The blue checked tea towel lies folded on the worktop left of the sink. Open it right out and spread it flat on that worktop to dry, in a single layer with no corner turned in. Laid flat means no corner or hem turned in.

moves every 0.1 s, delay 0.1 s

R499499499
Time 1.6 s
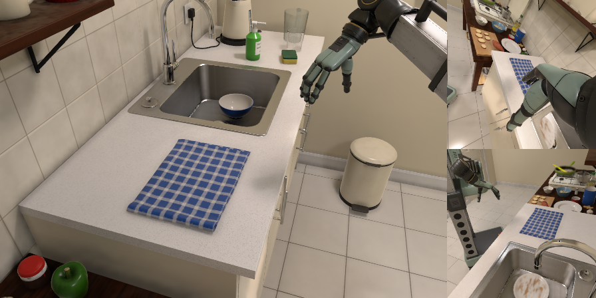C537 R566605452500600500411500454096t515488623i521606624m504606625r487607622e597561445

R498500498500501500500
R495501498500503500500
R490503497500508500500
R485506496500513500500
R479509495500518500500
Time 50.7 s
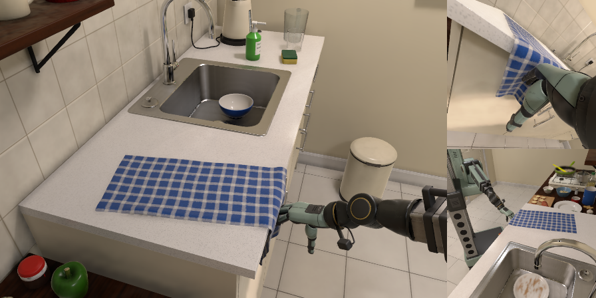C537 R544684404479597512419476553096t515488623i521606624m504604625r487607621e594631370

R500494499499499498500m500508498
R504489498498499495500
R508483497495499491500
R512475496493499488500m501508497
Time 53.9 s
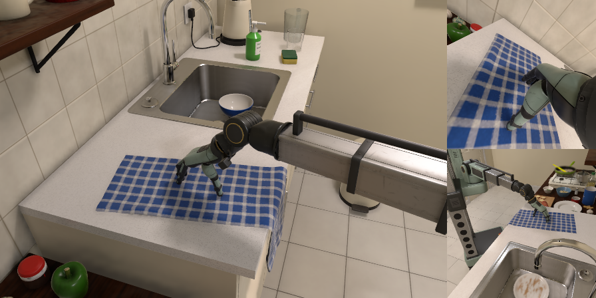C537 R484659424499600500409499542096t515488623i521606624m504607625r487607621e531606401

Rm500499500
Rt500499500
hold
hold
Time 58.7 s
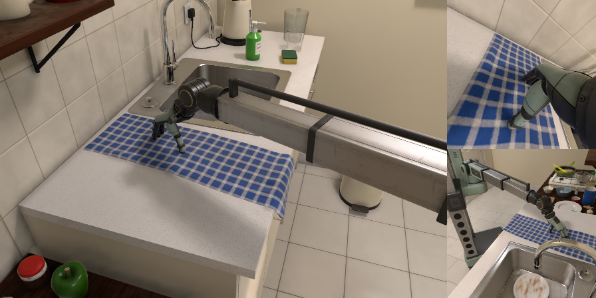C537 R457659473498600501423498564096t515490623i521606624m504607625r487607621e500607441

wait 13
R500498499t500508503i500496501m500498500r500498500
R501493499t500512502i500493501m500495500r500495500
R504487499t500515502i500490501m500492500r500492500
R508481498t500512500i500490500m500490500r500490500
R517479496500499500500t500509499i500490500m500489500r500489500
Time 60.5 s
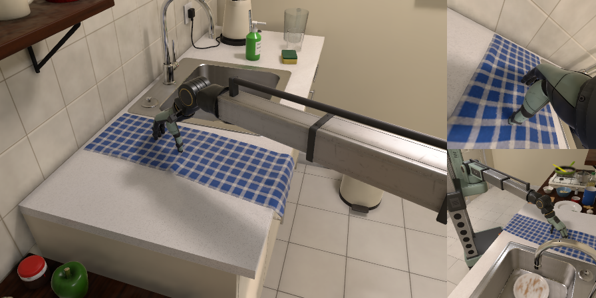C537 R458657473499600501423498564084t515501625i521598626m504602625r488602622e501606441

R527480494500498500500t500508499i500490500m500489500r500489500
R538486492500497500500t500510500i500489500m500489500r500489500
R546492491500496500500t500511500i500489500m500489500r500489500
R551496490500495500500t500511500i500489500m500489500r500489500
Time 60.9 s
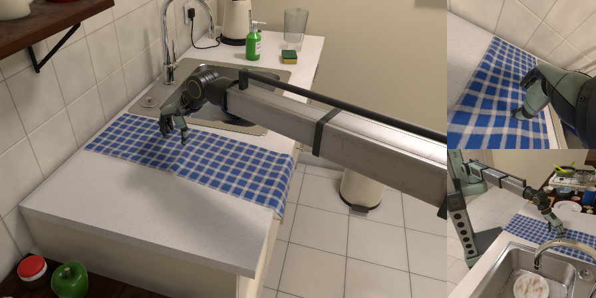C537 R463652472499600501422498563063t515511624i521587626m504590625r488590621e507601440

R554498490500495500500t500509500i500489500m500489500r500489500
R554499489500495499500t500503500i500495500m500489500r500489500
R555499490500496499500t500501500i500495500m500495500r500495500
R555499490500496499500t500502500i500496500m500495500r500495500
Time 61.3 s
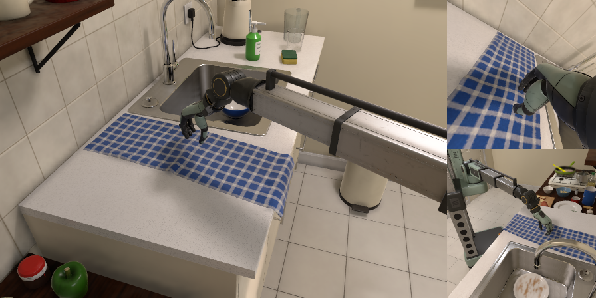C537 R480651469499600501419498559035t515523624i521572626m504574625r488575622e523600438

R555499490500495500500t500505499i500496499m500499499r500497500
R555499489499495500500t501519495i499489497m500494498
R554499489499495500500t500501500i500499500m500498500
R554499489500495499500t500505499i500496500m500498500
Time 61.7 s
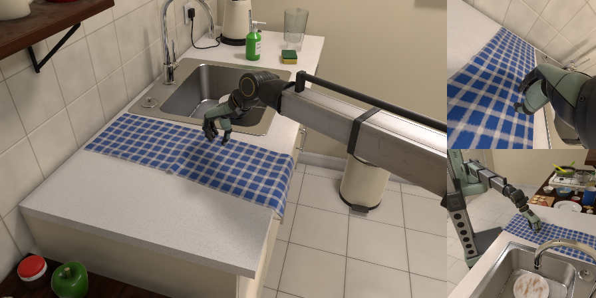C537 R497651467499600501416498555024t516529623i521566624m504570624r488569622e540600435

R554499490500496499500t499491502i500505501m500501501
R554499490500496499500i500503501
R555500490500496499500
R555500489500495500500
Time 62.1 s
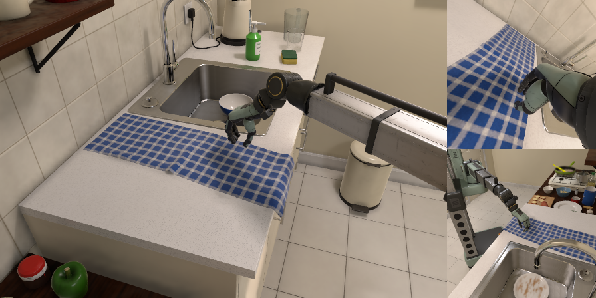C537 R514651464499600501414499551025t515528624i521567625m504568625r488569621e555600433

R554500490500495500500
R550501490500495500500
R544503491
R534508493500497499500
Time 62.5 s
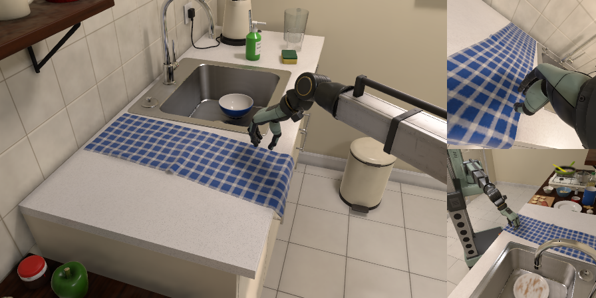C537 R531651461499600501411499546028t515526624i521568626m504569625r488569621e571600430

R524513495
R514516497
R506517498
R502514499
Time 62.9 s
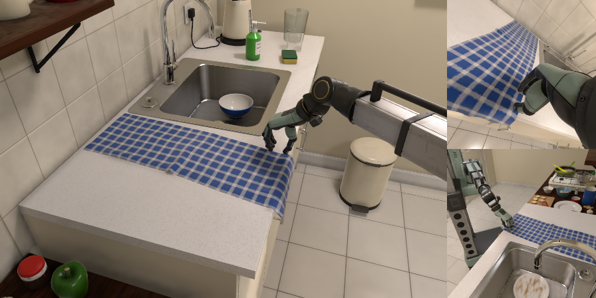C537 R540655459499600501410499544028t515526624i521568626m504569625r488569621e579602429

R500511499
R500506499500500500500
hold
Rt500499501
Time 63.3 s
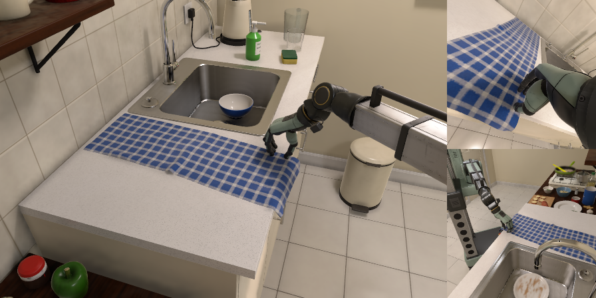C537 R541658459499600501410499544028t515526624i521568626m504569625r488569621e580605429

hold
hold
Ri500500499
hold
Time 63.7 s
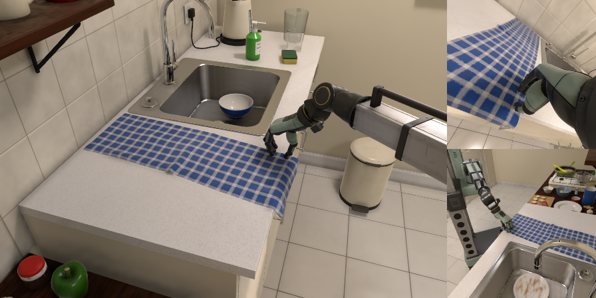C537 R541658459499600500410499544027t515526624i521568626m504569625r488569621e580605429

hold
Rt501497500
hold
R499502500
R499502503500499500500t501497501i500500501
R500501507
R500501515500497500500t500497501
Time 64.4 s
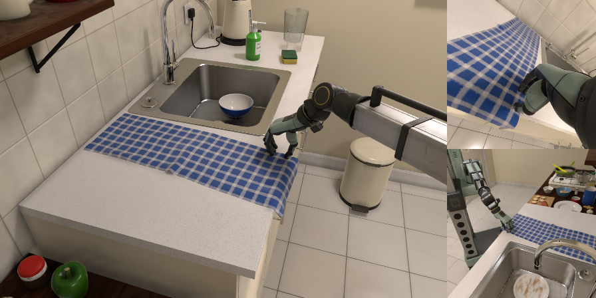C537 R541658459500600500410500543028t515526624i521568625m504568625r488569621e580605429

R501501522500496500500t499497501m500500501
R502501528500495500500
R502502530500494500500t498498500
R501502526501495500500t498499500
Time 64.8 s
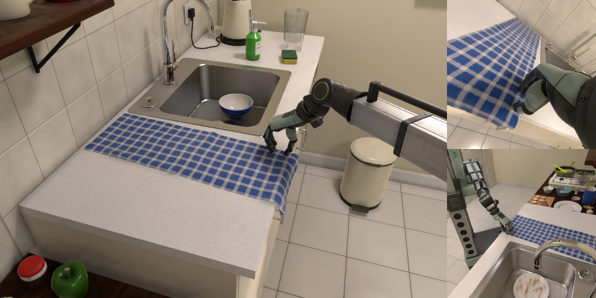C537 R541658465500600500408500540029t516524625i521568626m504568625r488569621e580605435

R501502520501496500500m500501500
Rt498500500
R500502506
Ri500502500
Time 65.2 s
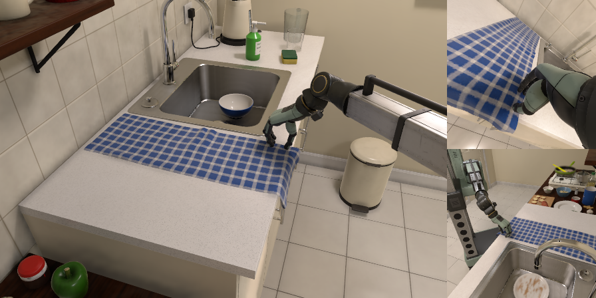C537 R542658472500600500407500536029t516524625i521567626m504568625r488569621e580605443

Rt498500500
Rt498501500
hold
hold
hold
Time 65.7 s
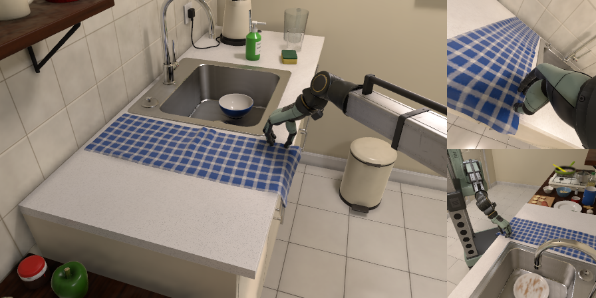C537 R542658472500600500407500536029t515525625i521568625m504569625r488569621e580605443

hold
Rm499500500
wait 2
Rt499501500
Rt500503500i500498500m501497500r500498500
R498502500t500506500i500495500m501495500r500495500
hold
Rt500506500i500495500m500495500r500495500
Rt501505500i500495500m500495500r500495500
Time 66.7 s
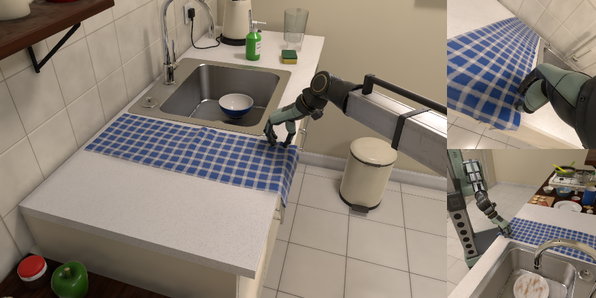C537 R542658472500600500407500536022t514528625i521565625m504565625r488565622e580605443

Rt501506500i500495500m500495500r500495500
R498502500t501506500i500494500m500495500r500495500
Rt500507500i500494500m500495500r500495500
Rt500507500i500493500m500494500r500495500
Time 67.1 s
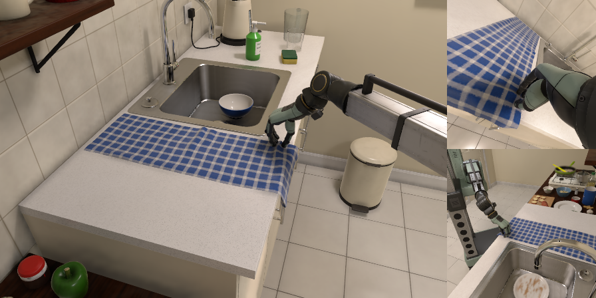C537 R542658472500600501407500536012t515532625i521559626m504559626r488559622e580605443

Rt500504499i500493499m500494499r500495500
Rt501503499i500492499m500493499r500495500
Ri500492498m500493499r500495500
Ri500493498m500494499r500495500
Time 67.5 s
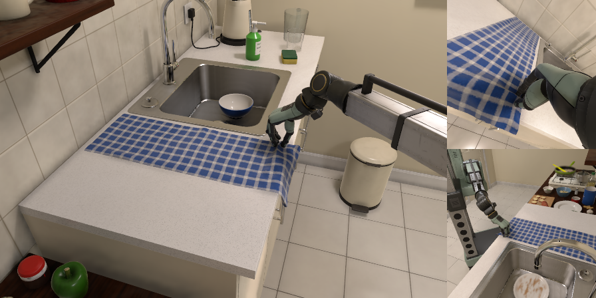C537 R542658473500600501407500536006t514533626i521554626m504554626r488553622e580605444

Rt501507498i499497499r500495500
Rt502521493i498490496m500495497
Rt504533486i498483492m501492495
Rt505540481i498478489m501490494
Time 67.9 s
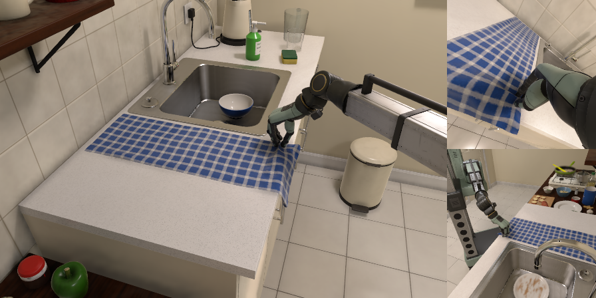C537 R542658473500600501407500536003t515533625i521551626m504551626r488548622e580605444

hold
R498502499t506536482
hold
R497502499500500501500t505536482
hold
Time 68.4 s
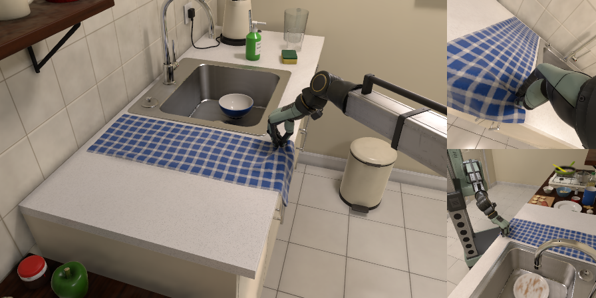C537 R542658473500600501407499536000t515537624i521551626m504549624r488547622e580605444

R497502499
R497502500m501491495
hold
R497502500
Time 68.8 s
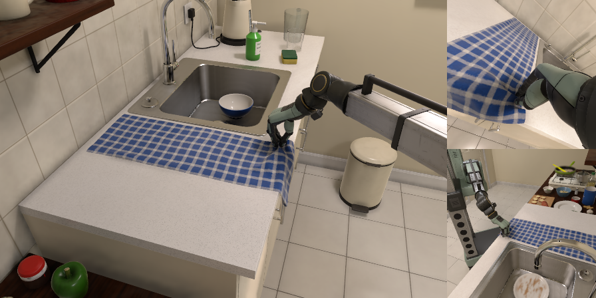C537 R541658473499600501407499536000t515537624i521551626m503549624r488547622e580606444

R497502500
hold
R496502500
hold
hold
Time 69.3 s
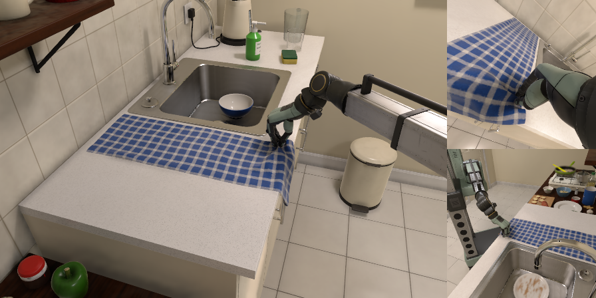C537 R541658473499600501407499536000t515537624i521551626m503549624r488547622e580606444

R497502499
R497502500500500501500
R496502500
hold
hold
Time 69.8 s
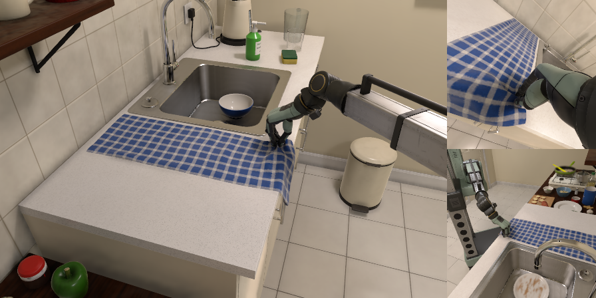C537 R540658473498600501407498536000t515537624i521551626m503549624r488547622e579606444

R497501499
R497499498
R495495497
R493489495
R490484492i498477489
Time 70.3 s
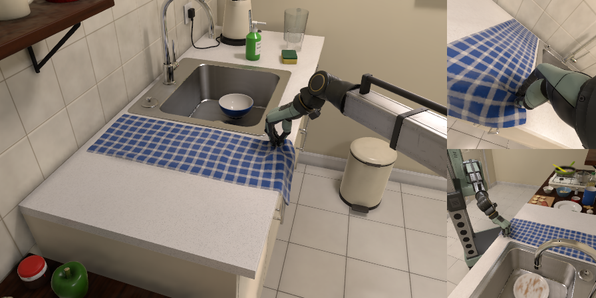C537 R539657473498600501407498536000t515538624i521552626m503549624r488547622e579606444

R487480488
R484479485500501499500
R480481482500502499500
R478484479500503500500
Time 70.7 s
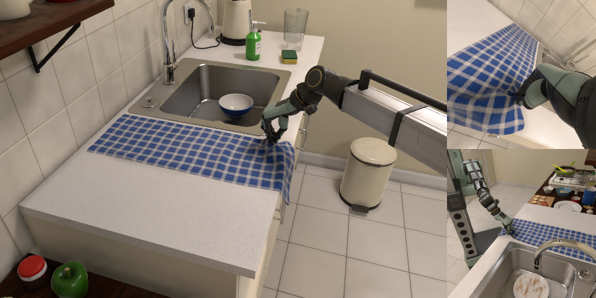C537 R536652470498600500407498536000t515539624i521552626m503549624r488547622e576601442

R478489479500504500500
R480492480
R484494484
R489495489500502500500
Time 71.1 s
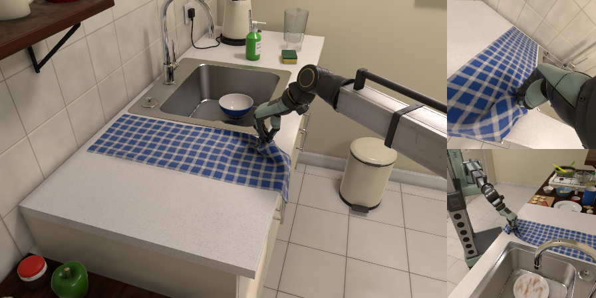C537 R529649464498600501408498539000t515539624i521552626m503549624r488547622e571598435

hold
hold
hold
hold
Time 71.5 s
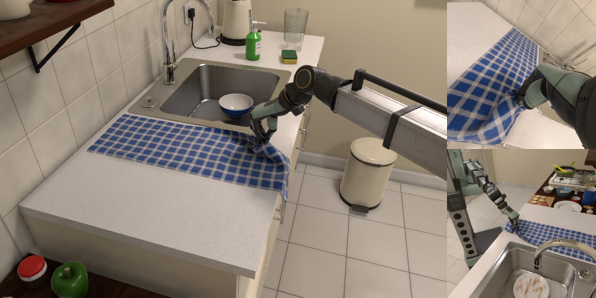C537 R527648462498600500409498541000t515539624i521552626m503549624r488547622e568597433

R504501502500499500500
R510502506
R519505513500498500500
R526507518500497500500
R530509521501496500500
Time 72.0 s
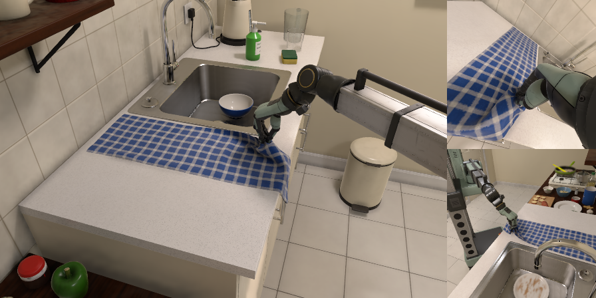C537 R531649464498600500408498539000t515539624i521552626m503549624r488547622e571598434

R530510521500496500500
R522514518
R514517514500498499500
R506518509
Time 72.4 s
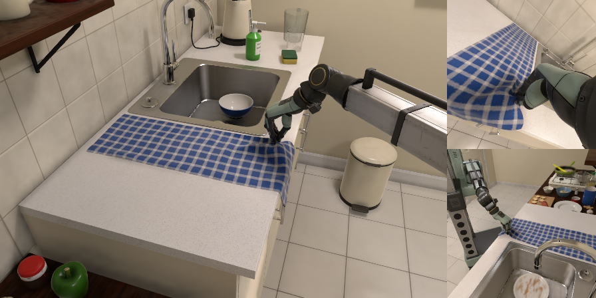C537 R539652471498600500407498536000t515539624i521552626m503549624r488547622e578600441

R502515505
R500510502
hold
R499502500
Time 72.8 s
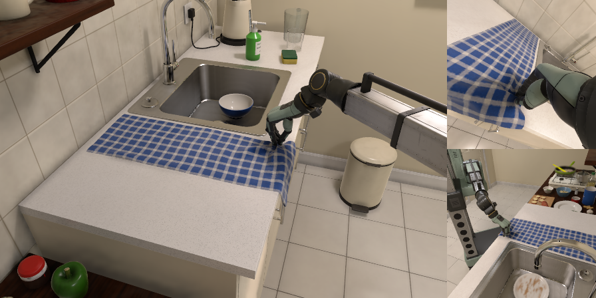C537 R540657473499600501406499535000t515539624i521552626m503549624r488547622e579604444

hold
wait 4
Rt504527487i499483492m501496497r500504500
Rt502508496i500499498m501508500r499510500
Rt501491500i501510500m501512500r499522502
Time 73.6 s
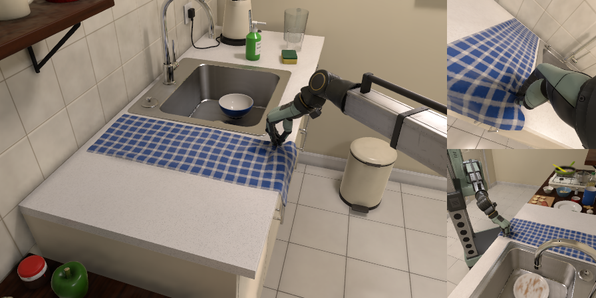C537 R540657473499600501406499535000t514539624i519553626m503549624r488549622e579605444

Rt501486500i503515499m501517501r500515500
Rt500484501i502516499m500515502r501508499
Rt500492501i500509500m500508502r501504499
Ri500502500r500503500
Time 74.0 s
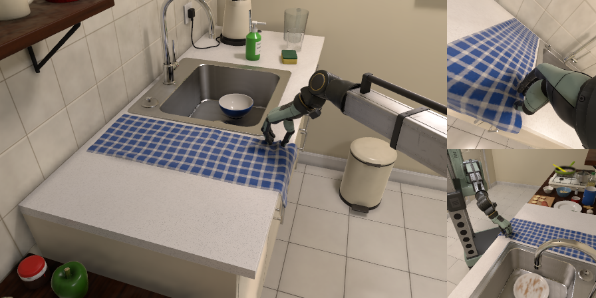C537 R540657473499600501406499535027t515526624i522568625m504567625r488565622e579605444

Rt500501500
Rt500501500m500499499
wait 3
R501495498
R503490498
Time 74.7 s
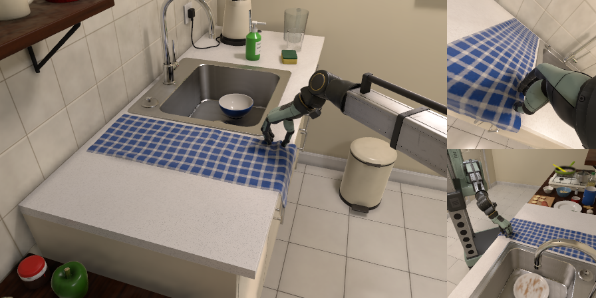C537 R540657473499600501406499535027t515526624i521568625m504567625r487568622e579605444

R505488496
R506491495500500499500
R505499495
R503508497
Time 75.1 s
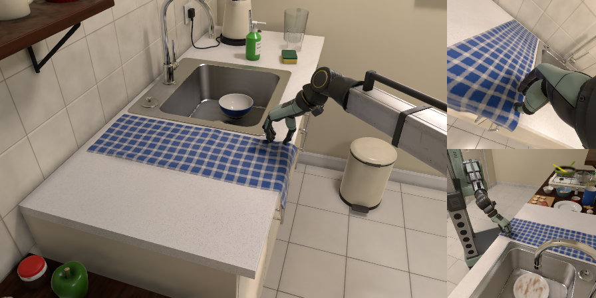C537 R541655473499600501406499535027t515526624i521568625m504567625r487568622e580603443

R501512498
R500513499
hold
hold
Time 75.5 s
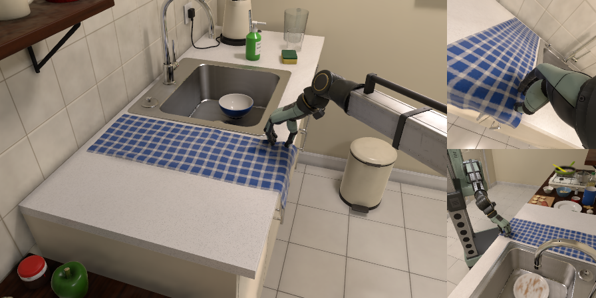C537 R543658472500600500406500535027t515526624i521568625m504567625r487568622e581605443

R499502499
hold
hold
Rm500501501
